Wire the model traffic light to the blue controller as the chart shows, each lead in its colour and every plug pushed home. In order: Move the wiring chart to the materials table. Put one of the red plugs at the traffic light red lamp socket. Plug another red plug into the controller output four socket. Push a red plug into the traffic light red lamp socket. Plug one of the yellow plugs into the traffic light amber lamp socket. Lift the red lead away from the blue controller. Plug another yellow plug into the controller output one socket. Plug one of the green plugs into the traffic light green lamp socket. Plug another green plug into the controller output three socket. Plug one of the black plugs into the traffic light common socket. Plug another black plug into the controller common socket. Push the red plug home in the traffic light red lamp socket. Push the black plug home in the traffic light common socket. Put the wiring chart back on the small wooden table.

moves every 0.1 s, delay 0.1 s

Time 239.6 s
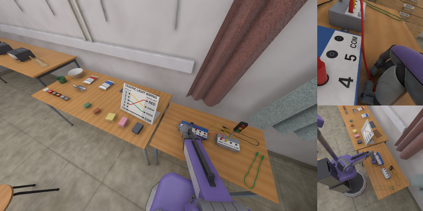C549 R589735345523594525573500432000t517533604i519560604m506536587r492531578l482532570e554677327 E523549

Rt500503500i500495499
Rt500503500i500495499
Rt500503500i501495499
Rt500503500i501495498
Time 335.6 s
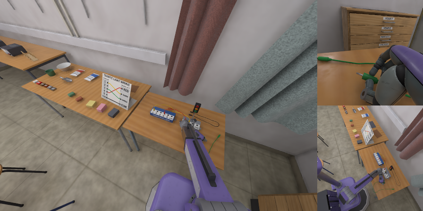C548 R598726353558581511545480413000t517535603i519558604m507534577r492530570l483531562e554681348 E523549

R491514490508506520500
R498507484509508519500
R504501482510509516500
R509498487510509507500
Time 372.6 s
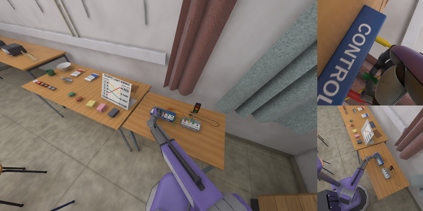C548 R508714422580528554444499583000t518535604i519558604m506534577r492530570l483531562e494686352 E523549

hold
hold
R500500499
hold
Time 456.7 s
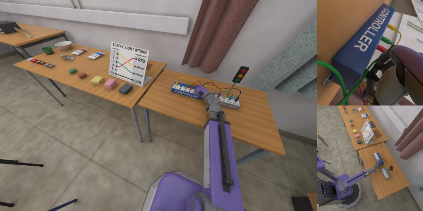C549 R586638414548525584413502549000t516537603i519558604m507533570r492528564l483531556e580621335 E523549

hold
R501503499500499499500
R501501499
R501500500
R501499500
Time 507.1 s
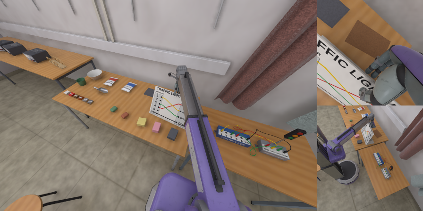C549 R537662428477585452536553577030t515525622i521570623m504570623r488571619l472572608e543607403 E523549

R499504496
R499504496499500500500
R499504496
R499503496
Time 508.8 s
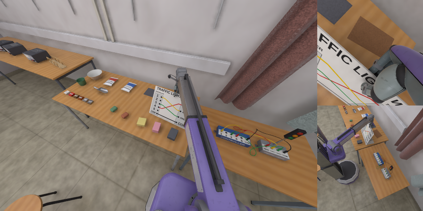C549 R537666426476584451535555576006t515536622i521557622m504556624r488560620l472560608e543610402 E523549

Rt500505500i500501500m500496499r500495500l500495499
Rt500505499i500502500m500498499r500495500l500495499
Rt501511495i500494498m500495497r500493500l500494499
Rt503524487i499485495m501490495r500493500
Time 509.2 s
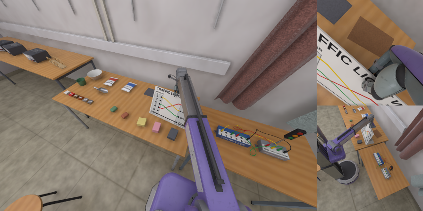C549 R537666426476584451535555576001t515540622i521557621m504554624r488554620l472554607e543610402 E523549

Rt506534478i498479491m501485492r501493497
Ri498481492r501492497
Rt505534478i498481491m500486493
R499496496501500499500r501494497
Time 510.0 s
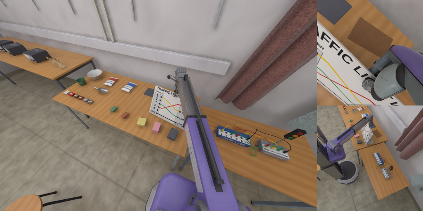C549 R535664423478586454536551578000t515541621i521553621m504552623r487550620l472550606e542609399 E523549

R491488481507500495500
R491488480508500495500
R490489480508500495500
R491490481507500496500
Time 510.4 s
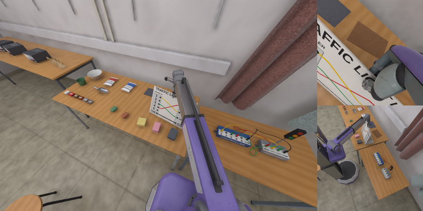C549 R532661417484592463539540583000t516541621i521554621m504552623r487550620l472550606e536606387 E523549

R492492483506500497500
R494494487504500497500
R496495491503500498500
R498496495
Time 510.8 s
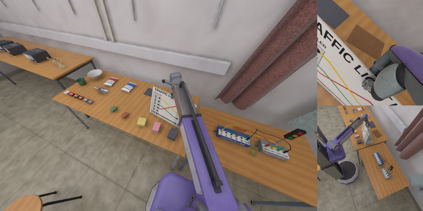C549 R529659412488595470540532586000t516541621i521554621m504552623r487549619l472550606e531605377 E523549

hold
hold
hold
R501493498
R501486498t504533479i498480491m501488493r502494497
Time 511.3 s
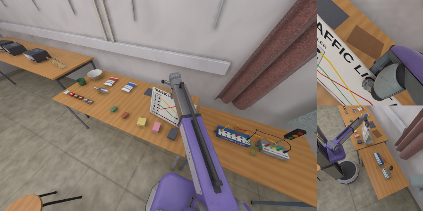C549 R528658411488595471540531586000t516541621i521554621m504552623r487549619l472550606e530604375 E523549

R501478499
R500473499
R500470498500499500500m498487493r500497498
R501468498500497500500
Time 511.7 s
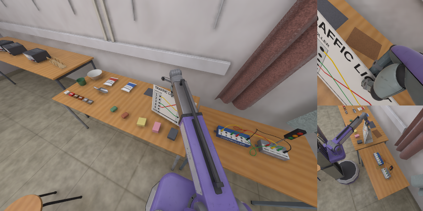C549 R528651411488595471541531586000t517541621i522554621m508551623r488547618l472550606e530599375 E523549

R501468497500496501500
R501469497500495501500i498479490m502490494
R501469497500494501500
R501469497500494501500
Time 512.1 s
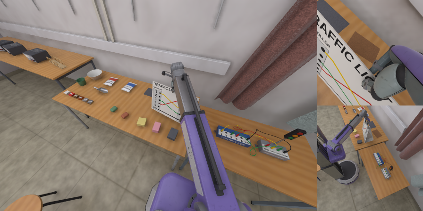C549 R529639410489595471535531588000t517541621i521554621m502550622r488547618l472550606e531589374 E523549

R501469497500494501500
R502470497500495501500t502533479i499478490m503490495r501499500
R502475498500496500500
R502481498500497500500
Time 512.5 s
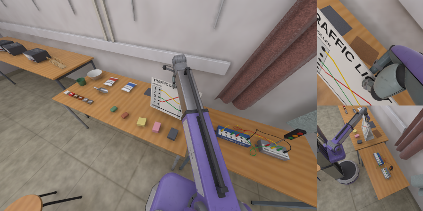C549 R529628410490595470528531591000t516541621i521555621m502551622r488547618l472550606e532579374 E523549

R501489498
hold
hold
hold
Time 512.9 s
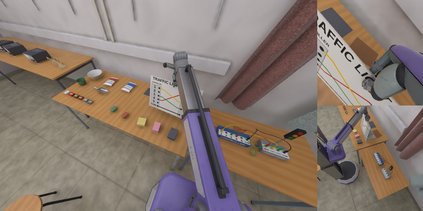C549 R529625409491595470526531591000t516541621i521555621m502551623r488548619l472550606e533575374 E523549

hold
Rt501533480m503489494 B500499500
B499494500
B497486500
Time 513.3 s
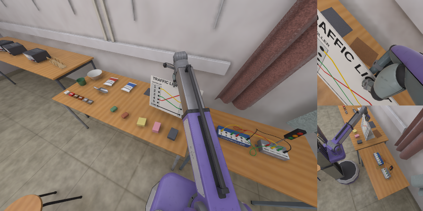C549 R529625409491595470527532591000t516541621i521554621m504551623r488548619l472550606e533575374 E523549

B496478500
B494471500
B493464500
B492458500
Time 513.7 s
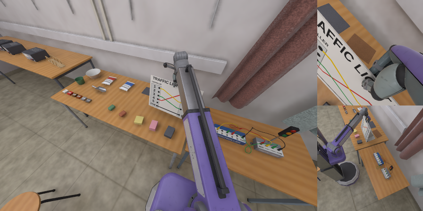C549 R532626408491595470526532591000t516541621i521554621m505551623r488548619l472550606e534576374 E523549

B491452500
B490447500
B489441500
B488437500
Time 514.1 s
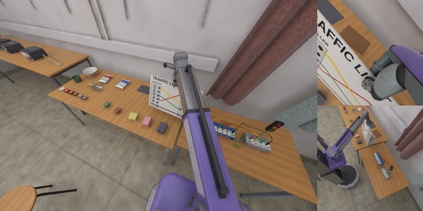C549 R535626408491595470526532591000t516541621i521554621m505551623r488548619l472550606e537576374 E523549

B487433500
B487430500
B487429500
B486427500
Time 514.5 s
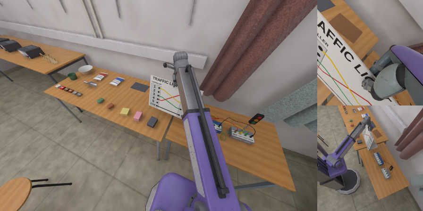C549 R530628411491595470527531591000t516541621i521554621m505551623r488548619l472550606e530579378 E523549

B486428500
B486428501
B486428501
B487432500
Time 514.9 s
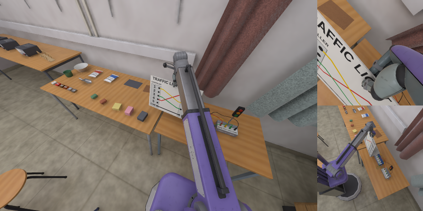C549 R533626409491595470527531591000t516541621i521554621m505551623r488548619l472550606e534576376 E523549

B488435500
B488438500
B488441500
B490446500
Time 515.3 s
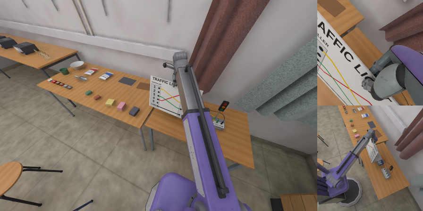C549 R532624409491595470527532591000t516541621i521554621m505551623r488548619l472550606e533575375 E523549

B491453500
Rt500533480m500489495r500497499 B492458500
B493465500
B495472500
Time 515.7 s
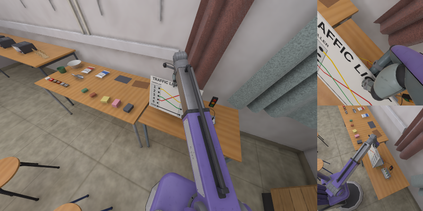C549 R534623410491595470527531591000t516541622i521554621m508551623r488548619l472550606e536574376 E523549

B496479500
Rm496488493r501496498 B497486500
hold
hold
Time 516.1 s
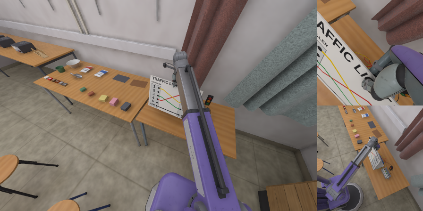C549 R535621414491595470527531591000t516541622i521554621m509551623r488548619l472550606e538572379 E523549

hold
Rr500498499
hold
hold
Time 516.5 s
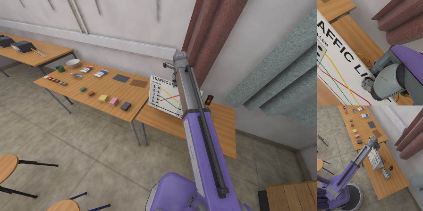C549 R535621414491595470527531591000t516541622i521554621m508551623r488548619l472550606e538572379 E523549

hold
R500499494
R500501488500499500500
R500502480500498500500m497487493r501497499
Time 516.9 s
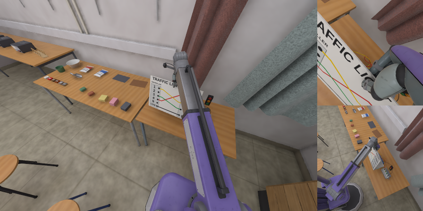C549 R535622413491595470527531591000t516541622i521554621m508551623r488548619l472550606e538572378 E523549

R499504474500498500500
R499504472500498500500
R499505472500498500500t501534479m500490494
R499505472500497501500
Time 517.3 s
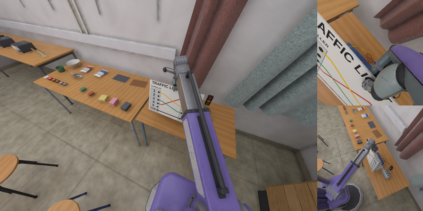C549 R534624404492595470525531592000t515541622i521554621m504551623r488547619l472550606e538574370 E523549

R499505472500497501500m501491495
R500504472500497500500
R499505474499498500500
R499511479
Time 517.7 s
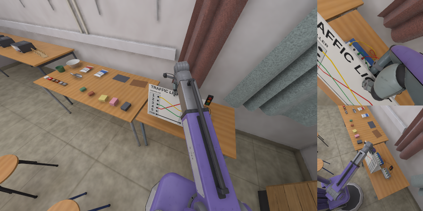C549 R534626394493595470521531593000t515541622i521554621m504551623r488548619l472550606e538577359 E523549

R499517485499499500500
R500522491500499500500
R501524494
R501525495
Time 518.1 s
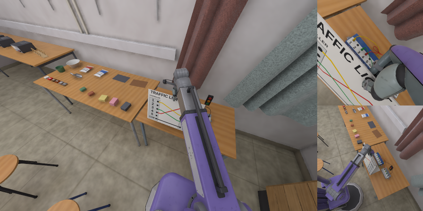C549 R533634389493595469520531593000t515541622i521554621m505551623r488548619l472550606e538583353 E523549

R501525495
R500526495
R500524495
R500520496
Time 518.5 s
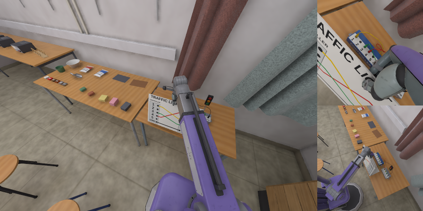C549 R533645387493595469520532593000t515541622i521554621m505551623r488548619l472550606e538592352 E523549

R500514497
R501507498
R501502498
hold
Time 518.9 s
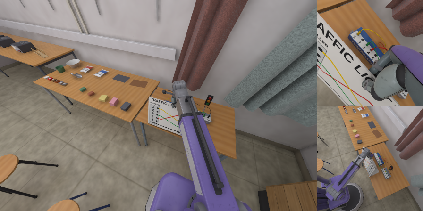C549 R533650386493595469520531593000t515541622i521554621m505551623r488548619l472550606e538597350 E523549

hold
hold
R501502498
R501506497
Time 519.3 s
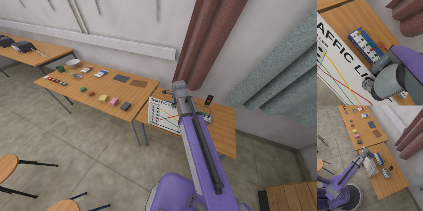C549 R533650386493595469520531593000t515541622i521554621m505551623r488548619l472550606e538598350 E523549

R502510496500501501500
R502512496501501502500
R502510497
R502506498
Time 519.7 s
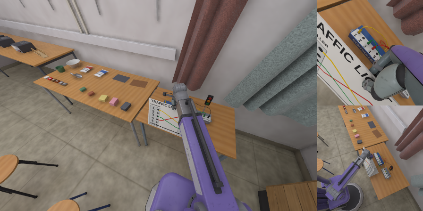C549 R533655385491595470520531593000t515541622i521554621m505551623r488548619l472550606e539601349 E523549

R503503502499500500500
R504502506497500501500
R505503511495500502500
R507503514494500503500
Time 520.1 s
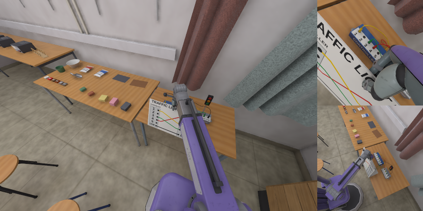C548 R526656381491594468519534592000t515541622i521554621m505551623r488548619l472550606e532602345 E523549

R509504517493500503500
R509505518493500504500
R509506518493500504500
R509506517493500503500
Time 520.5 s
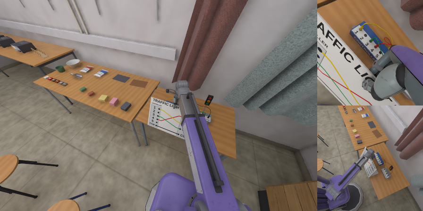C549 R537659393486590459518543589000t515541622i521554621m505551623r488548619l472550606e544604361 E523549

R508506515493500503500
R507505514494500503500
R506504511495500502500t501533480r501495498
R505504509496500502500
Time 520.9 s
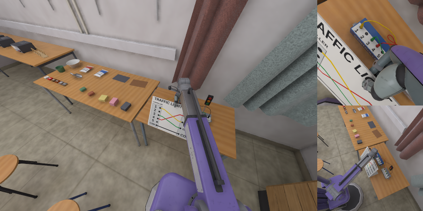C549 R539662399482585451516552584000t515541622i521554621m505551623r488548619l472550606e548606373 E523549

R504503507497500501500
R504502505498500501500
hold
hold
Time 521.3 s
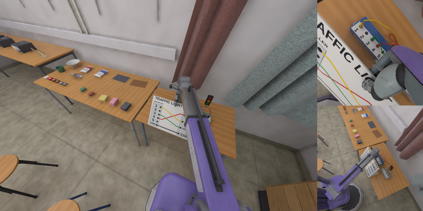C548 R533662396482583447514555582000t515541622i521553621m505551623r488547619l472550606e542607373 E523549

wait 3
R501500500
hold
R501499500
Rm500492496
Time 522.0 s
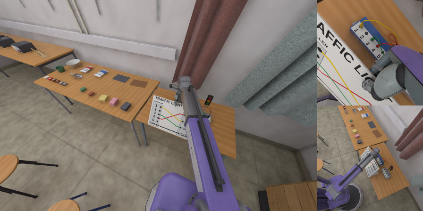C548 R533662396482583447514555582000t515541622i521554621m505551623r488548619l472550606e543607374 E523549

R501499499
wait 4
R501498500
R502497500
R502497501
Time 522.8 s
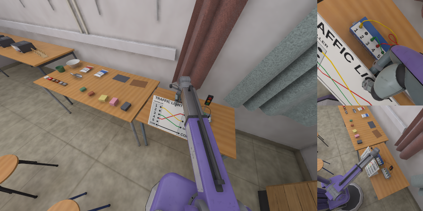C549 R541662402481583447515555582000t515541622i521554621m504551623r488548619l472550606e550607380 E523549

R502498502
R502498503
R503498504
R503498505
